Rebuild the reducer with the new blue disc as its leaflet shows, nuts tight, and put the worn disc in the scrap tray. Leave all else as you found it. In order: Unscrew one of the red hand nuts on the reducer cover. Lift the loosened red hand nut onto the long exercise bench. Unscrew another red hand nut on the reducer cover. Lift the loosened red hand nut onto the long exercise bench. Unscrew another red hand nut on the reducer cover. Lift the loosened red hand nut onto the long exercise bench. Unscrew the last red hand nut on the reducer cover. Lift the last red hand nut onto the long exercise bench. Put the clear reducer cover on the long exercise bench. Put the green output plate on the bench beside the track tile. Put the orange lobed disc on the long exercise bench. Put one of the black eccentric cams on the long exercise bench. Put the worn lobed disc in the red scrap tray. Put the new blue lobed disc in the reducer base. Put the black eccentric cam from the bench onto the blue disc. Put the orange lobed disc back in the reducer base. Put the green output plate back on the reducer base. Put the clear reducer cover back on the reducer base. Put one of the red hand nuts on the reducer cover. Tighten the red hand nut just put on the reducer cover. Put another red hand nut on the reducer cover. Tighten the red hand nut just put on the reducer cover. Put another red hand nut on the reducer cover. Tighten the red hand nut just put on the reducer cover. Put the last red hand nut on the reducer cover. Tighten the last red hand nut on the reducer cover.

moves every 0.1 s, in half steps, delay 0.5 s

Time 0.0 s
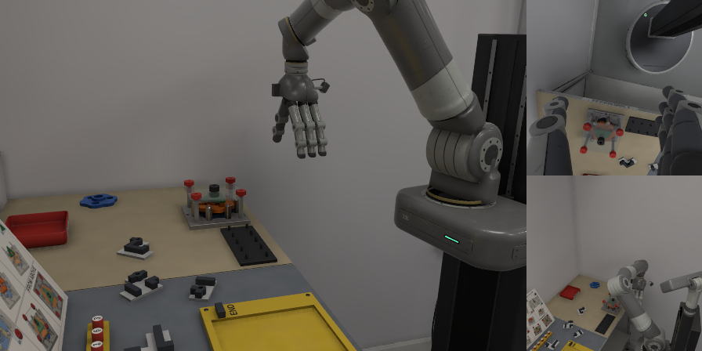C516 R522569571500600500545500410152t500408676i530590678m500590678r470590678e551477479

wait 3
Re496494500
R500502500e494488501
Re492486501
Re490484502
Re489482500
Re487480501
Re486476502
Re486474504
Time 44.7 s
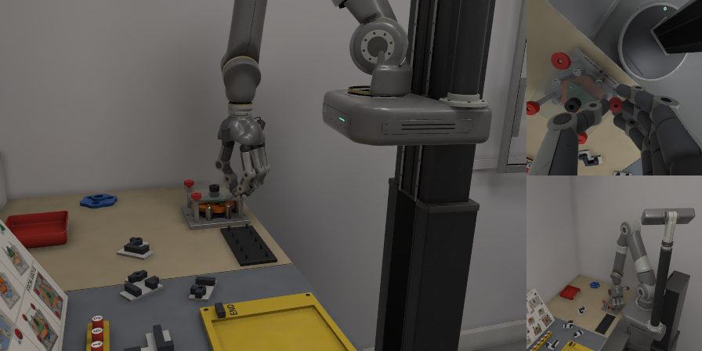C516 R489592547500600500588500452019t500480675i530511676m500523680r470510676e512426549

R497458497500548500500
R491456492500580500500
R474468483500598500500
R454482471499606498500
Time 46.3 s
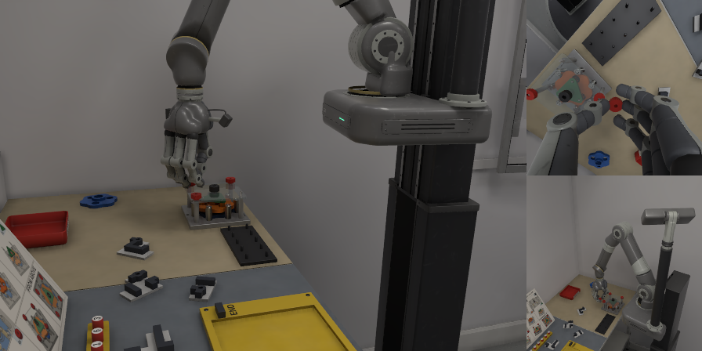C516 R460581528500600500445500417019t500480675i530511676m500523680r470510676e511426531

R496570498501614502500
R501574502500598500500
R501570502500562503500
R501558502500528503500
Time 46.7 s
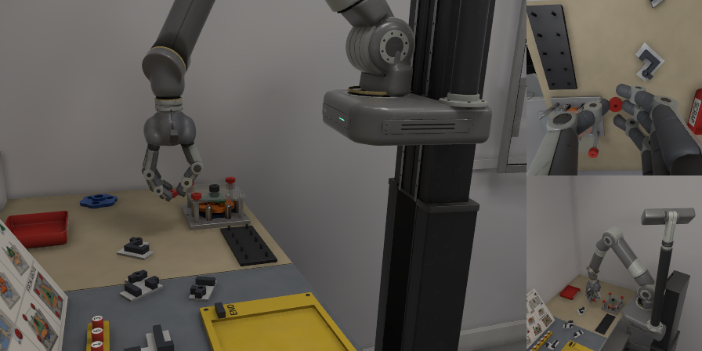C516 R450589522501600500400501501019t500480675i530511676m500523680r470510676e501436515

R503536503
R501518502
R502506499500500500500
hold
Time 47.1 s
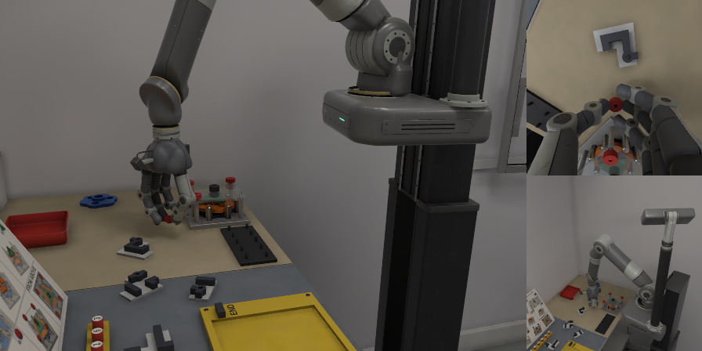C516 R449605521501600500424500565019t500480675i530511676m500523680r470510676e493448507

hold
Rt500505499m500491498
R500500500t500501500m500499500
R500498500t500499500i500501500m500501500r500501500
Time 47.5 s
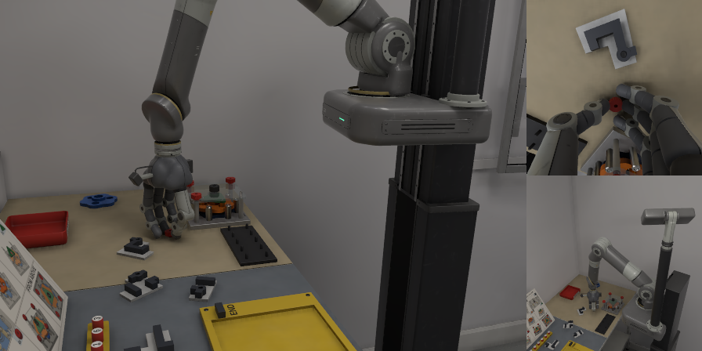C516 R450610521500600500427500568019t500480675i530511676m500523679r470510676e490452508

R500496500t500498500i500503500m500503500r500503500
R500486500t500496499i500505500m500503499r500505500
R500470500t500493500i500510501m500505499r500510501
R500444500t500492500i500512501r500513501
